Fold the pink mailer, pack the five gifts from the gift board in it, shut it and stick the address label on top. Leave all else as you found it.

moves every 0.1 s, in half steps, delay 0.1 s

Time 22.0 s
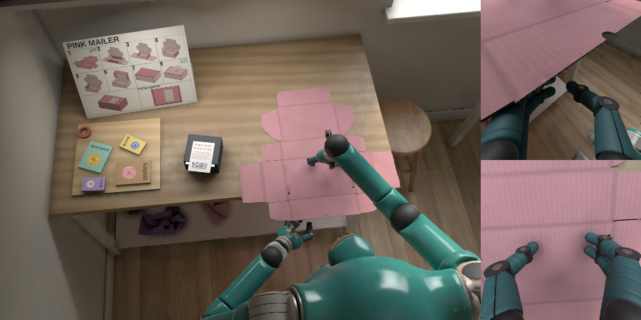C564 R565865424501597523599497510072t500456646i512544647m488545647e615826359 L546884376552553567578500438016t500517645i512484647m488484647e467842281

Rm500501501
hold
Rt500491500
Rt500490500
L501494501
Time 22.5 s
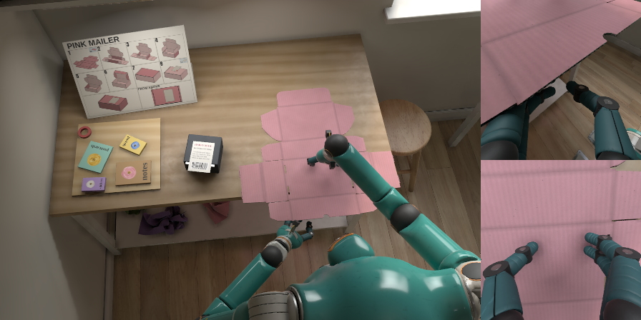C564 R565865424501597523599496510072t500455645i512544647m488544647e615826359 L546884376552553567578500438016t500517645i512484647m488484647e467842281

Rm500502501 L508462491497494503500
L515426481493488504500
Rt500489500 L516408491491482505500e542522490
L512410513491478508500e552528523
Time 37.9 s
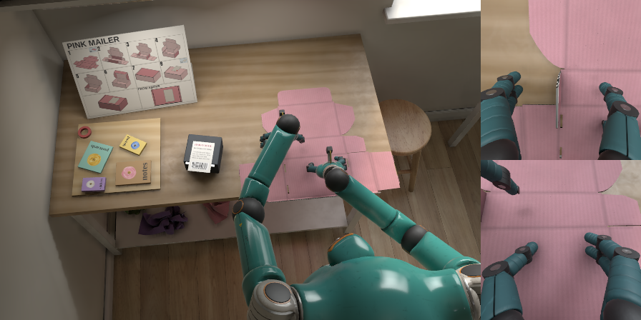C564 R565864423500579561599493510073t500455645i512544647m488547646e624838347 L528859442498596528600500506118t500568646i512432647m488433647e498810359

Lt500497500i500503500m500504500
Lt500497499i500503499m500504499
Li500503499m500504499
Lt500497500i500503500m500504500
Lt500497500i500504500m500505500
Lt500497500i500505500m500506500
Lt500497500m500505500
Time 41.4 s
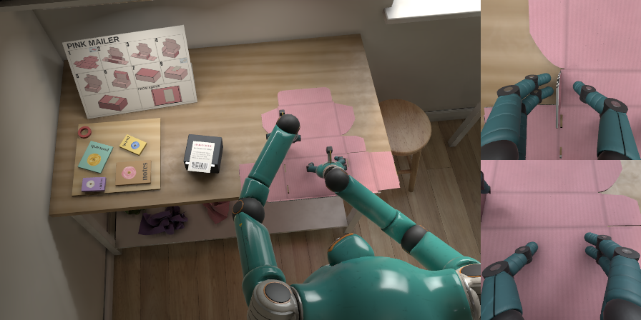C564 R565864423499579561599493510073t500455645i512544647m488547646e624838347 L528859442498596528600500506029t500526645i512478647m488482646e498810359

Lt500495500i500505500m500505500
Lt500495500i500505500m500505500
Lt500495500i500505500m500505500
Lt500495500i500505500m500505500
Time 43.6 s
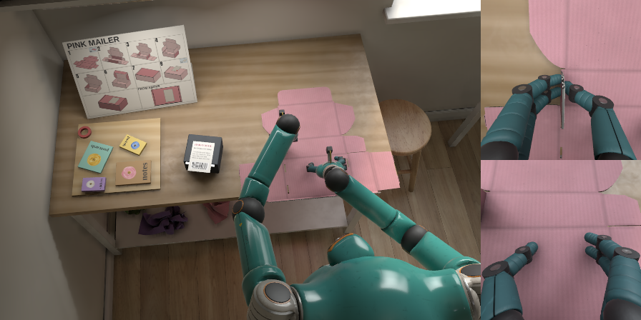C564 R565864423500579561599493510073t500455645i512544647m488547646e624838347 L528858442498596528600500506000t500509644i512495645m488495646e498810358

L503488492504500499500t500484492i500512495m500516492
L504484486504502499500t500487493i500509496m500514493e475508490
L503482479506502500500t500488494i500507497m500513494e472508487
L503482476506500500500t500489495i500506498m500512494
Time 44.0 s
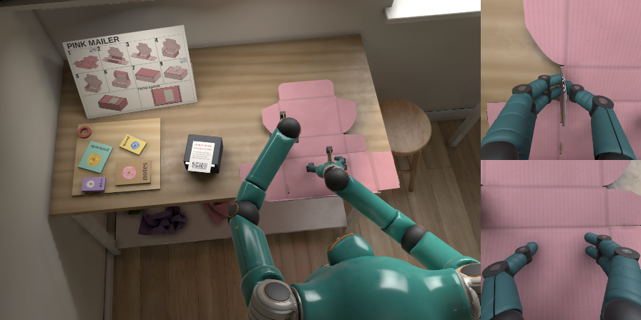C564 R565864423500579561599493510073t500455645i512544647m488547646e624838347 L528855439498594533600501505000t500510645i512495645m488495647e493813356

L505484472506500500500t500490495i500505498m500511494
L505486466507500499500t500491496m500511495
L505490463507500499500i500505498m500510495
L504494462506500500500t500491496i500504498
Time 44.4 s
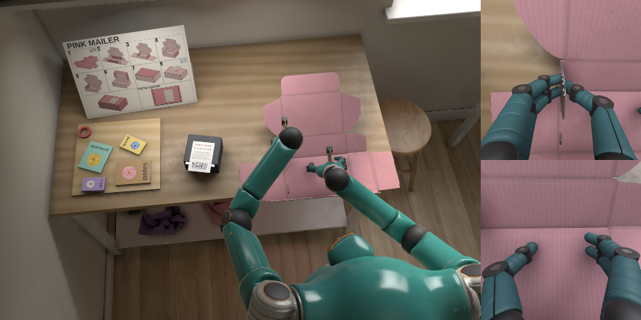C564 R564864423500579561599493510073t500455645i512544647m488547646e624838347 L529852432498592539600500505000t500511645i512494646m488496647e488817351

R510530505 L502500460506500500500t500492496m500509496
L504506459507500499500i500504499
L504512459507500499500
L504516462506500500500
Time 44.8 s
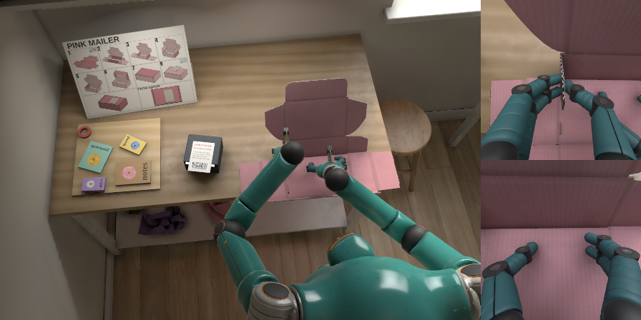C564 R565864423499579561599493510073t500455645i512544647m488547646e624838346 L529852424498589546600500505000t500511645i512494646m488496647e483823345

L504520465506500500500
L503522468506500500500e483520475
L502524472504500502500
L501524477504500502500
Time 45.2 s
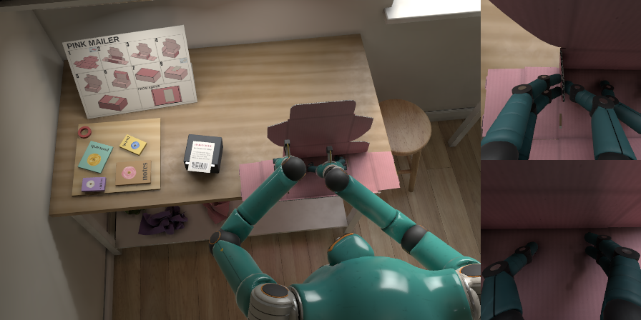C564 R565864423499579561599493510073t500455645i512544647m488547646e624839347 L530855418497586551600500505000t500511645i512494646m488496647e480827339

L502518487
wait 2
Lt500485492i500510495m500514492
Lt500475486i500518491m500522487
L499508499500500500500t500471481i500522488m500526484
L500510500503500500500t500471481m500526484
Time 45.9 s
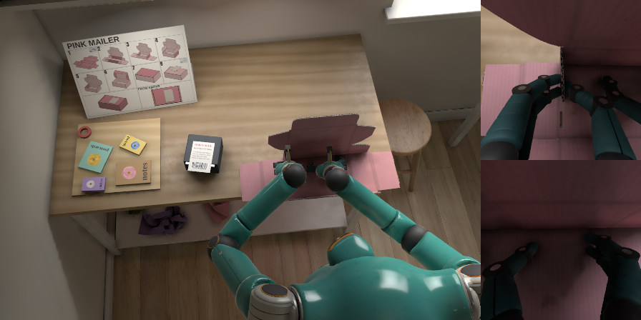C564 R565864423499579561599493510073t500455645i512544647m488547646e624839347 L530856417497585553600500506000t500510645i512494646m488496646e479829337

Rt500498501i500502500m500499501 L500512500t500471481i500522488
R510522502t500496501i500504500m500502501 L500516500500500500500
R513484491t500494501i500506500m500503501e511496506
R517442477498498494500t500496500i500503500m500503501e515492514 L499516499
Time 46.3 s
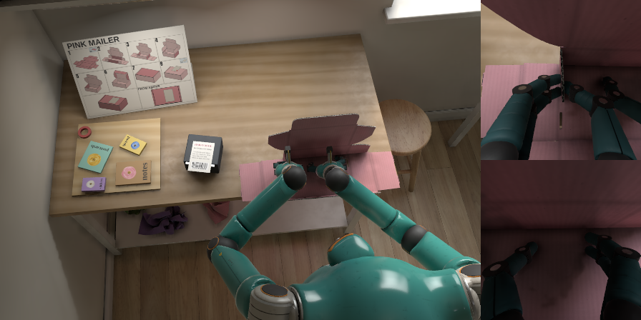C564 R565864423500580561599492510076t500453646i512546647m488546646e625839347 L530857417497583555600500506000t500509644i512495646m488497646e479829336

R526416475500484497500t500494500i500506500m500506500e530490513
R540428475497472497500e550492509
R549446480496466496500e565492507
R552464483496464496500
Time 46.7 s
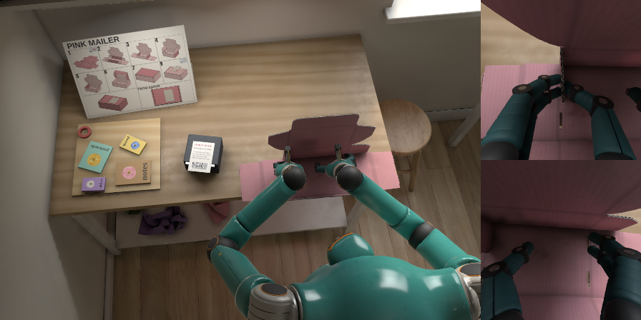C564 R572849417493580559597490524088t500447646i512552647m488552647e635837349 L530857417497583555600500506000t500509644i512495646m488497646e479829336

R550474490495462497500
R547482493495462497500t500498500i500503500m500502500
R546492494496464498500
R544502496496464498500m500502500
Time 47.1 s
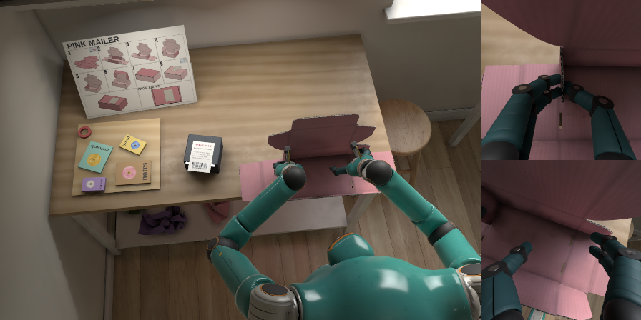C564 R582843415479582553586489551092t500445646i512554647m488554647e649835349 L530857417497583555600500506000t500509644i512495646m488497646e479829336

R543504500496462498500
R543506500495462497500t500496500i500503500m500504500
R543506500495462497500
R540506500496464498500
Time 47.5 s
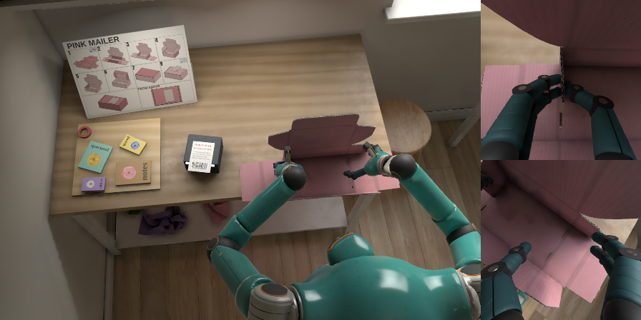C564 R591843414467584543567489573097t500442646i512556647m488556647e661832347 L530857417497583555600500506000t500509644i512495646m488497646e479829336

R540508500496464498500
R541508501495462497500t500497500i500504500m500503500
R541506501496462498500
R540504500497462497500t500496500i500504500m500504500
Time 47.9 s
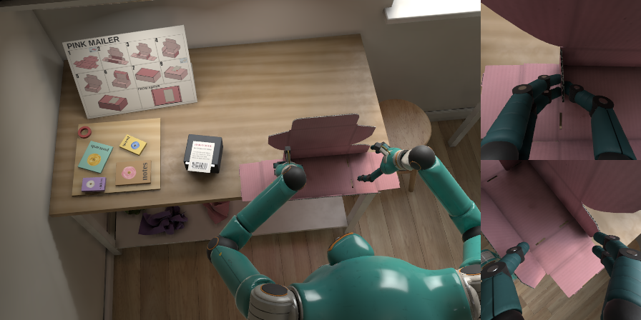C564 R600844413458586530544491589103t500439646i512559647m488559647e670827346 L530857417497583555600500506000t500509644i512495646m488497646e479829336

R537506499496462496500
R535508504495464497500t500497500i500503500m500504500
R528516505496464498500t500495500i500505500m500505500
R521522505496462498500t500497500
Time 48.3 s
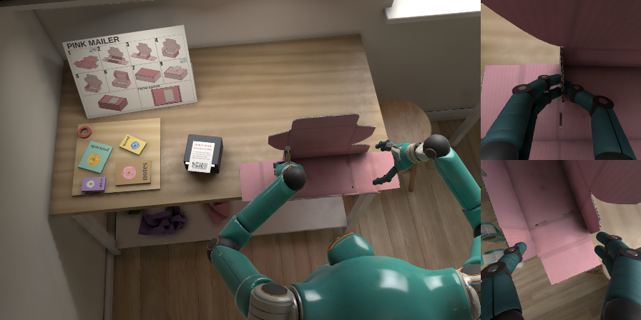C564 R608846413454587515517493598111t500435646i512563647m488563647e674823348 L530857417497583555600500506000t500509644i512495646m488497646e479829336

R511530509495462497500t500491500i500509500m500509500
R503532513497466497500m500507500
R498522510499478499500
hold
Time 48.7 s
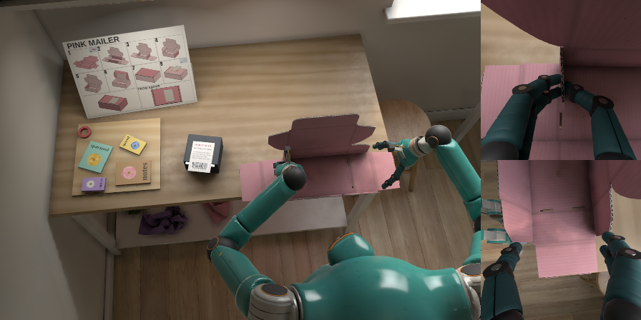C564 R610852415453588500491495599126t500426646i512573647m488573647e672820352 L530857417497583555600500506000t500509644i512495646m488497646e479829336

hold
hold
hold
R500504500
R500506500
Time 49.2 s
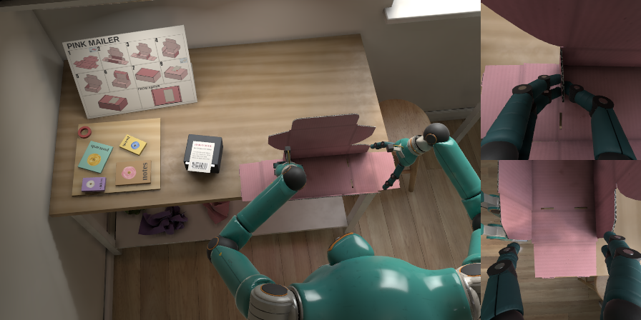C564 R610852415453588499489495599126t500425646i512573647m488573647e672820352 L530857417497583555600500506000t500509644i512495646m488497646e479829336

R501506501
R500504503
hold
Lt500472482m500527483
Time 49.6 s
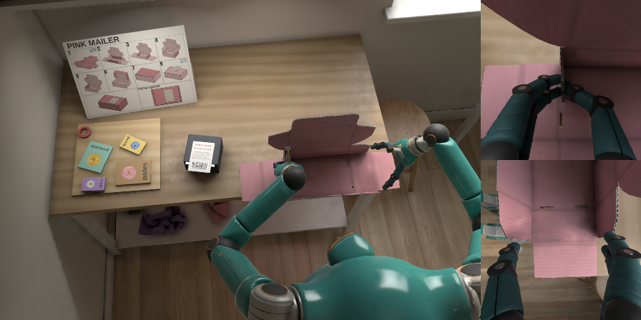C564 R610853415453588499489495599126t500425646i512573647m488573647e671820352 L530857417497583555600500506000t500509644i512495646m488497646e479829336

hold
Rt500498498i500503498m500503498
Rt500489493i500511494m500511494
Rt500480487i500521488m500521488
Rt500476482i500525484m500525484
Rt500482486i500519487m500519487
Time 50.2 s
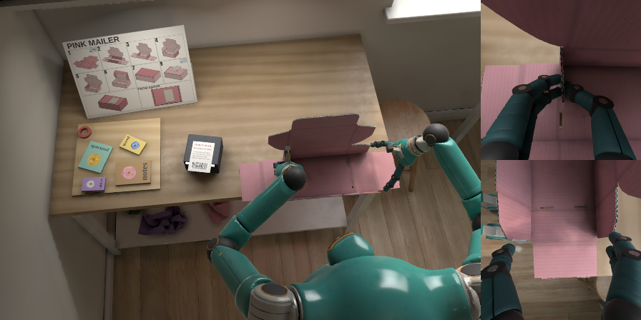C564 R610853415453588499489495599126t500412637i512587640m488587639e671820352 L530857417497583555600500506000t500509644i512495646m488497646e479829336

Rm500511492
Ri500505496
Ri500502498
R500502500
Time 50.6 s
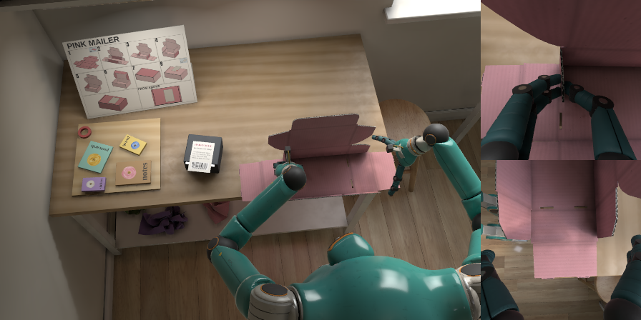C564 R610853415453588499489495599126t500398626i512602629m488602629e671820352 L530857417497583555600500506000t500509644i512495646m488497646e479829336

R486514499 L499518499
R467532499 L500520500
R456542499
R453542499t500502501i500498501m500498501
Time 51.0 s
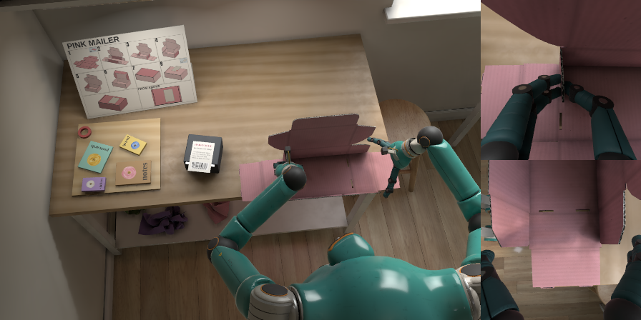C564 R604858414453588499489495599126t500398626i512602629m488603629e668823352 L530857417497583555600500506000t500509644i512495646m488497646e479829336

R469528501t500510508i500489507m500488507 L499520499
R489508502t500504503i500501500m500487508
R497502503t500501500i500503498m500488508
R498502504t500499499m500489507
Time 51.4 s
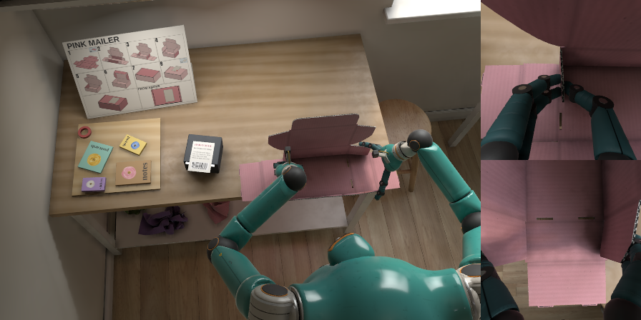C564 R601861414453588498489496599126t500399626i512601630m488591636e665824352 L530857417497583555600500506000t500509644i512495646m488497646e479829336

R498500504499502499500t500505504i500496503m500499500
R501496504t500506505m500503497
R503496503t500508506i500495503
R503496503500500500500t500505504i500497502m500502499
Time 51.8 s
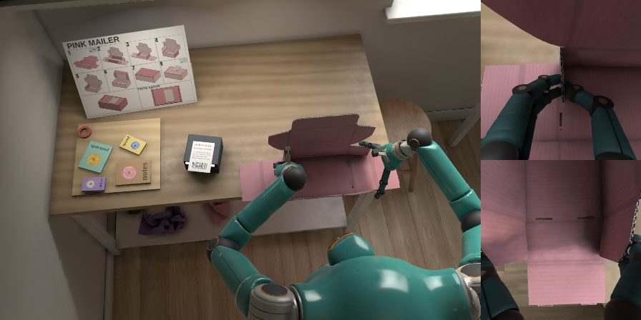C564 R601860415454589498489497599126t500402629i512597632m488591635e665823353 L530857417497583555600500506000t500509644i512495646m488497646e479829336

R500496503499500499500t500503502i500498501m500497501
R500494503497502497500t500501501i500498501m500496502
R500494503498502494500t500501501
R500494503498502494500t500501502
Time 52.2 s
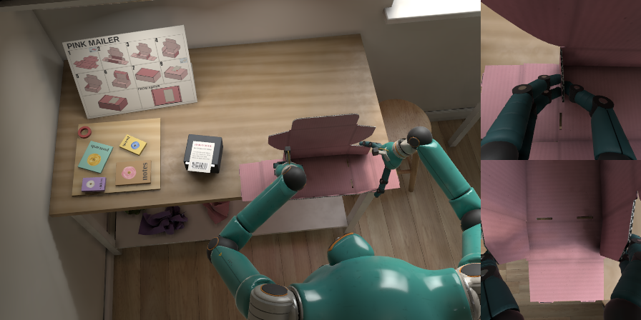C564 R601859415456590497490499599126t500404630i512595634m488588636e665822355 L530857417497583555600500506000t500509644i512495646m488497646e479829336

R498496504498502494500t500503502i500498501m500498502
R498496504496502493500t500504503i500497502m500497503
R500494503495502494500t500505503i500496502m500496503
R499494501495500494500t500505504i500496503m500495503
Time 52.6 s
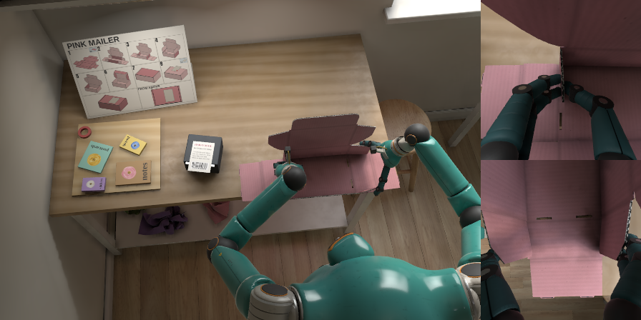C564 R601858415460591495491502600126t500408633i512592635m488586639e663821357 L530857417497583555600500506000t500509644i512495646m488497646e479829336

R499496501496500493500t500506504i500495503m500494503
R498496504498502494500t500507505i500494503m500493504
R498498504497502497500t500507504i500493503m500493504
R499500501t500507504i500493503m500493504
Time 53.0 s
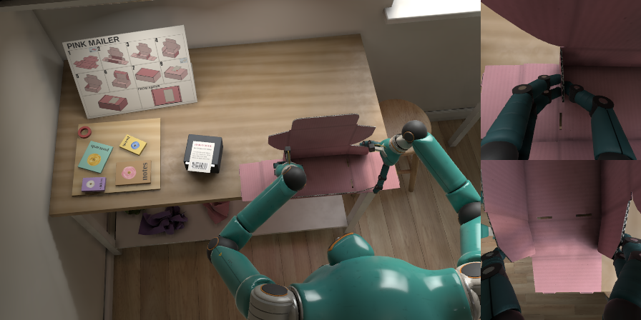C564 R601857415463593493492504600126t500414638i512585639m488580642e662819359 L530857417497583555600500506000t500509644i512495646m488497646e479829336

Rt500507504i500494503m500493503
Rt500507504i500494503m500493503
Rt500507504i500494503m500493503
Rt500511505i500490505m500489505
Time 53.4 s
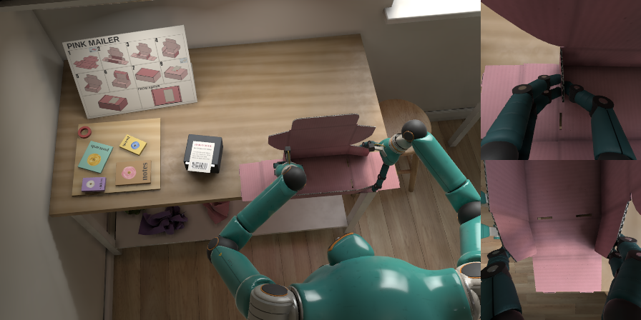C564 R601857415463593493492504600126t500420641i512579642m488574645e662819359 L530857417497583555600500506000t500509644i512495646m488497646e479829336

Rt500511505i500489506m500489505
Rt500516507i500483508m500485505
Rt500515506i500482507m500487503
Rt500513504i500483505m500486501
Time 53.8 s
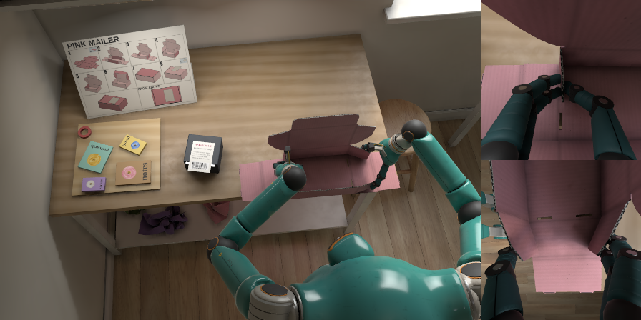C564 R601857415463593493492504600109t500436649i512565649m488558650e662819359 L530857417497583555600500506000t500509644i512495646m488497646e479829336

Rt500513503i500484504m500488500
Rt500512502i500486502m500490499
Rt500513501i500486501m500491499
Rt500514499i500486500m500492499
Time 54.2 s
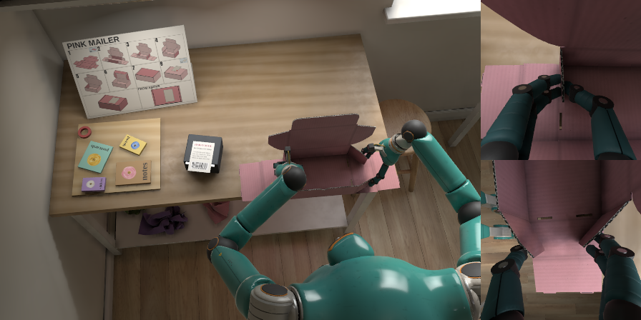C564 R601857415463593493492505600087t500446651i512554651m488546650e662819359 L530857417497583555600500506000t500509644i512495646m488497646e479829336

Rt500515497i500486498m500491498
Rt500516496i500485498m500489498
Rt500518494i500483496m500486496
Rt500520493i500483496m500484496
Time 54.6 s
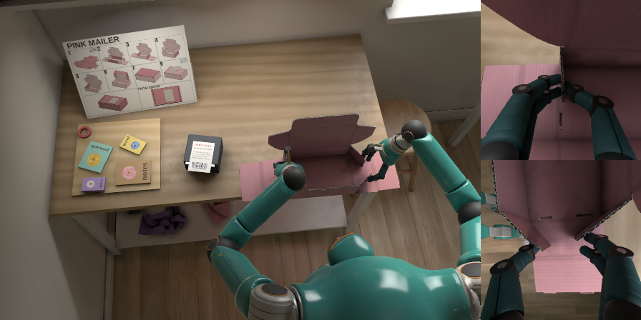C564 R601857415463593493492505600056t500464647i512539649m488534647e662819359 L530857417497583555600500506000t500509644i512495646m488497646e479829336

Rt500523492i500479495m500479495
Rt500513496i500487498m500486498
Rt500504500i500494499m500493500
Rt500474505i500521501m500528503
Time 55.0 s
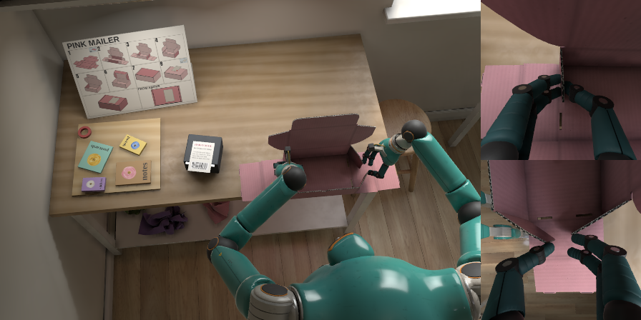C564 R601857415463593493492504600020t500482641i512523646m488516644e662819359 L530857417497583555600500506000t500509644i512495646m488497646e479829336

Rt500494504i500500501m500502502
Rt500475503i500522501m500527502
Rt500508499i500490499m500487499
Rt500509499
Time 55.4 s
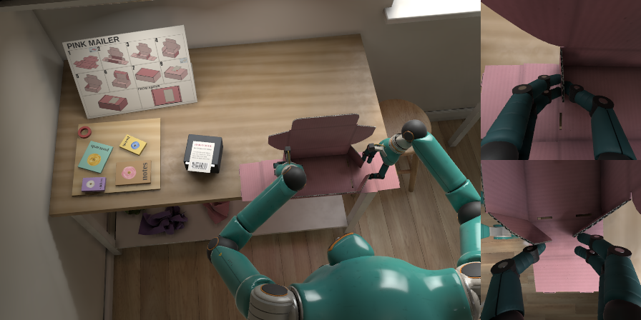C564 R601857415463593493492505600056t500463646i512537648m488534648e662819359 L530857417497583555600500506000t500509644i512495646m488497646e479829336

Rt500513499i500487499
Rt500505499m500494499
Rt500480501i500522500m500522501
Rt500475501m500531501
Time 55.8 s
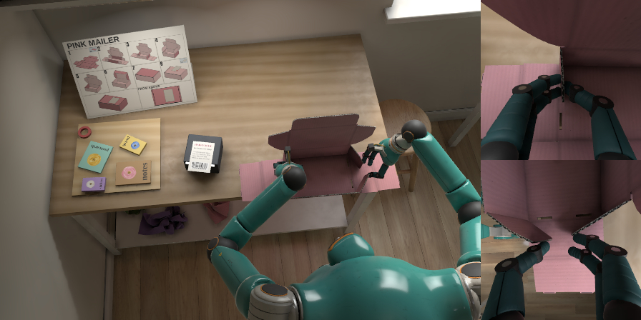C564 R601857415463593493492504600038t500471645i512529647m488523647e662819359 L530857417497583555600500506000t500509644i512495646m488497646e479829336

Rt500483501i500516500m500523501
Rt500515499i500484499m500484499
hold
hold
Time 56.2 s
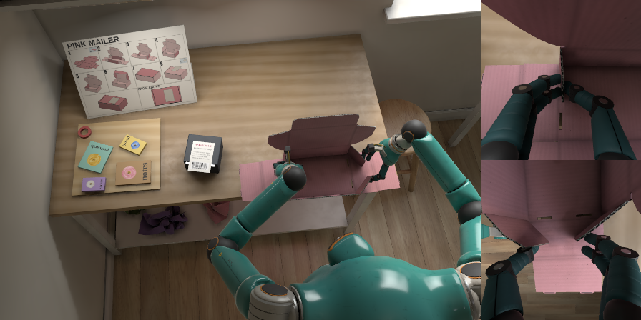C564 R601857415463593493492504600047t500467646i512534647m488528648e662819359 L530857417497583555600500506000t500509644i512495646m488497646e479829336

Rt500507499
hold
Rt500476500i500523500m500530500
hold
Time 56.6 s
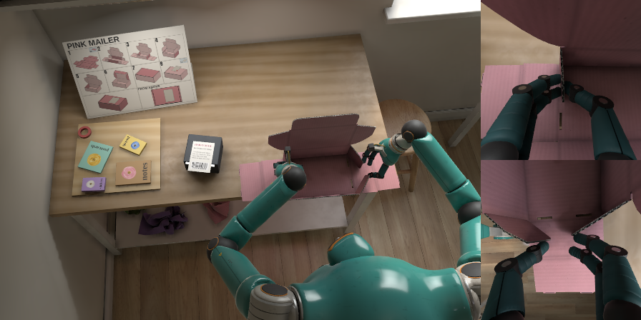C564 R601857415463593493492505600055t500462646i512537648m488533648e662819359 L530857417497583555600500506000t500509644i512495646m488497646e479829336

R489500502492504494500t500482500i500517500m500523500
R476500503482508486500t500499499i500501499m500496498
R469502504477510483500t500501499i500501499m500490499
R467504502477512483500m500490499
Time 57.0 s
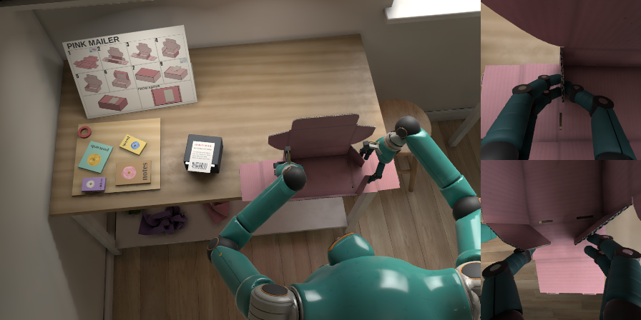C564 R597857416470594484498516599072t500454645i512546647m488540647e655816364 L530857417497583555600500506000t500509644i512495646m488497646e479829336

R467504499477512483500t500514499i500491500e450472534
R465504499477510483500t500530495i500476497m500485497e451462535
R460506498484506488500t500534492i500471496m500481496e453472526
R452508494490500495500t500521494i500478496m500486497e457490514
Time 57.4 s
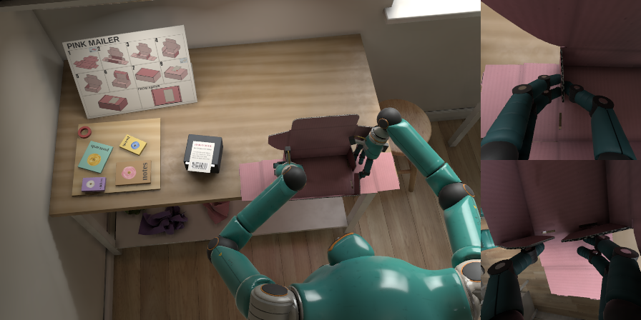C564 R591858415480594472508530595033t500478642i512532645m488526644e645810370 L530857417497583555600500506000t500509644i512494646m488497646e479829336

R450508491504494502500t500502500i500492499m500498500e474504501
R454506490515488505500t500491504i500501501m500504502e496516493
R461502492522486507500t500477506i500515503m500516503e505516490
R471506494522488504500t500485505i500507503m500508503
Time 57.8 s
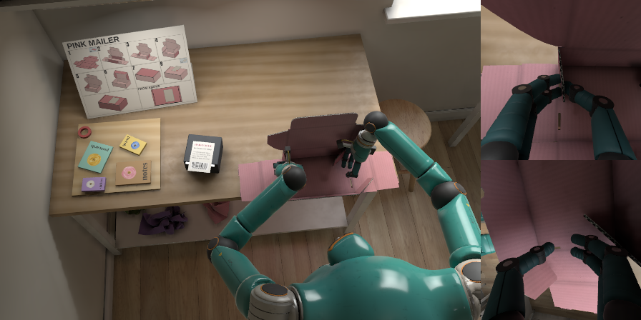C564 R581859413478595479501522598033t500476643i512526645m488526645e642812370 L530857417497583555600500506000t500509644i512494646m488497646e479829336

R480502499518492503500t500486502i500514502m500512501
R489506499513494502500t500497500i500507501m500503500
R492506499510496502500t500490500i500516500m500510500
R492504499510496502500t500497500i500509500m500503500
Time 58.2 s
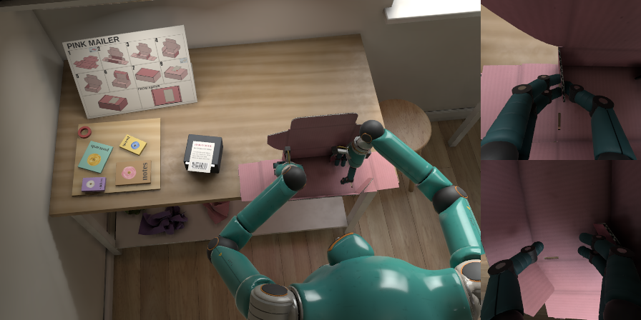C564 R578860413478597489496510599057t500463645i512539647m488536647e644814368 L530857417497583555600500506000t500509644i512494646m488497646e479829336

R496502501504498502500t500490500i500515498m500510500
R503500503496502501500t500497500i500508499m500504500
R507498505492502499500t500492500i500512498m500508500
R508500503490502498500t500498500i500505499m500502500
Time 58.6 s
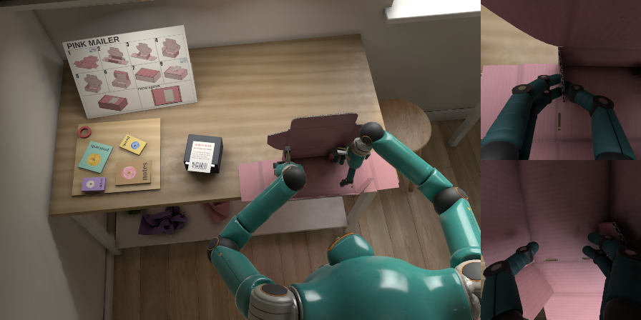C564 R578859413477597488496512599077t500454645i512552646m488545647e644814368 L530857417497583555600500506000t500509644i512494646m488497646e479829336

R507500502493502498500t500499500i500502500
R507498502493502498500t500503500m500498500
R510498502490504498500t500504500i500489501m500496500
R511500503490504498500t500506500i500493501m500495500
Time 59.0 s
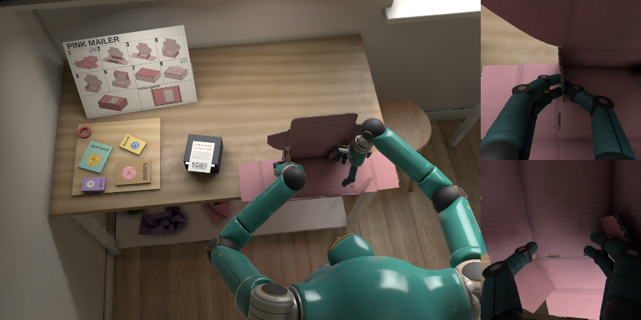C564 R580859413478596483499517599074t500456645i512550646m488544647e643813369 L530857417497583555600500506000t500509644i512494646m488497646e479829336

R514500504493504498500t500516498i500486500m500487499
R514500504493504498500t500525495i500482498m500480497
R514500504490504498500t500529492i500477496m500476495
R514500504490504498500t500526491i500477495m500477494
